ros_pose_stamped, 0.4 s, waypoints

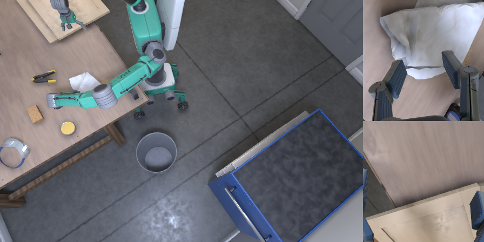R 463 -115 974, 0 0 -100, 98 -17 0, 114. L 536 295 858, -31 -43 -85, -29 -81 51, 48. Base. Camera 124 1041 2225, -13 -30 -95, -97 25 5
right_pose: {position: {x: 0.4631, y: -0.1147, z: 0.9739}, orientation: {x: 0.766, y: 0.643, z: -0.003, w: 0.000}}
right_gripper: {position: 0.1137}
left_pose: {position: {x: 0.5356, y: 0.2952, z: 0.8580}, orientation: {x: 0.944, y: -0.185, z: -0.113, w: 0.250}}
left_gripper: {position: 0.0482}
base: {forward: 0.0000, left: 0.0000, turn_left: 0.000}

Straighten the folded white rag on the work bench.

right_pose: {position: {x: 0.4634, y: -0.1149, z: 0.9738}, orientation: {x: 0.766, y: 0.643, z: -0.003, w: 0.000}}
left_pose: {position: {x: 0.5230, y: 0.2965, z: 0.8615}, orientation: {x: 0.978, y: -0.062, z: -0.081, w: 0.183}}
left_gripper: {position: 0.0551}
base: {forward: -0.0001, left: -0.0002, turn_left: 0.000}
